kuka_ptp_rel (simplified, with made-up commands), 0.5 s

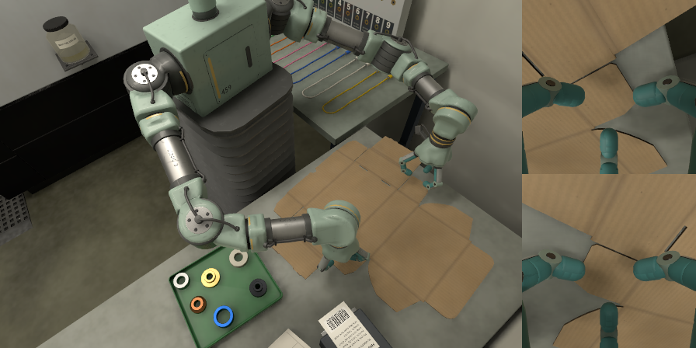R joints 71 24 -82 77 -130 95 117, 566 -98 36, 0 14 -99, 6 99 14, 48, tips 0 -32 133, 28 16 133, -28 16 132. L joints 63 35 -64 70 -140 106 82, 586 263 36, -1 -14 -99, 6 99 -14, 48, tips 0 32 133, 28 -16 133, -28 -16 133. Torso joints 365. Base. Camera 719 -405 869, -49 34 -80, 68 72 -12

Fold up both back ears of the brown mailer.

R: PTP_REL {A1 0.41, A2 -1.01, A3 -0.13, A4 -2.83, A5 0.74, A6 -0.18, A7 -2.87}
R: GRIP(48.3)
L: PTP_REL {A1 0.04, A2 -0.21, A3 0.22, A4 -0.56, A5 -0.12, A6 -0.07, A7 0.94}
